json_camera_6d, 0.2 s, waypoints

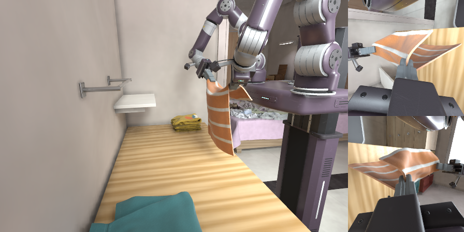R 190 -177 938, 30 77 -56, 28 -63 -72, 3. L 225 -115 704, 7 38 92, -11 92 -37, 3. Base. Camera 1212, -3 -96 -26
{"right": {"position": [0.190, -0.177, 0.938], "rotation": [0.913, -0.065, 0.403, 0.275, -0.632, -0.724], "gripper": 0.003}, "left": {"position": [0.225, -0.115, 0.704], "rotation": [0.992, 0.071, -0.108, -0.106, 0.924, -0.369], "gripper": 0.003}, "base": [0.000, 0.000, 0.000]}

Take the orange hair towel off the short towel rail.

{"right": {"position": [0.193, -0.175, 0.940], "rotation": [0.913, -0.066, 0.402, 0.273, -0.633, -0.725], "gripper": 0.000}, "left": {"position": [0.228, -0.113, 0.706], "rotation": [0.992, 0.064, -0.109, -0.100, 0.925, -0.366], "gripper": 0.000}, "base": [0.000, 0.000, 0.000]}
